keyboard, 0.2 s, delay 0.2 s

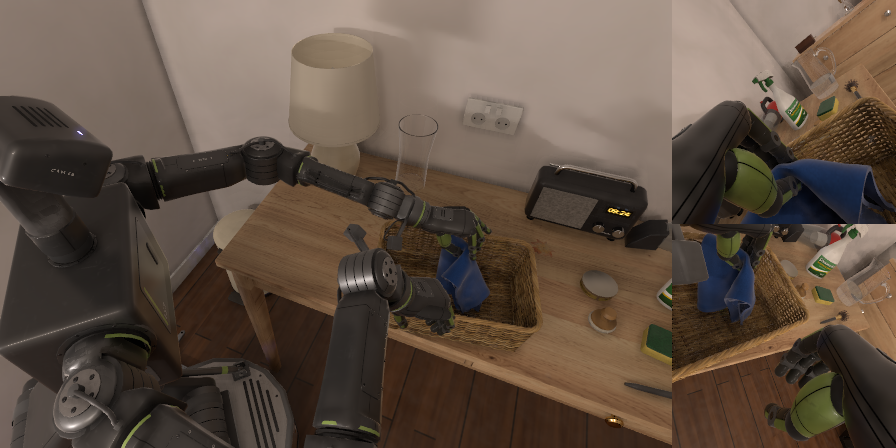R 125 642 363, 0 100 -1, 95 1 32, 30, tips 14 25 124, 21 69 125, 4 70 125, -13 70 122, -27 72 109. L 273 684 539, 53 84 -12, -82 54 18, 3, tips 15 -29 123, 21 -47 125, 3 -46 125, -12 -47 121, -28 -88 110. Camera 863, -2 73 68, 100 3 0

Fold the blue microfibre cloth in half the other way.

L> a17 f12 w3 i1 j4 x3
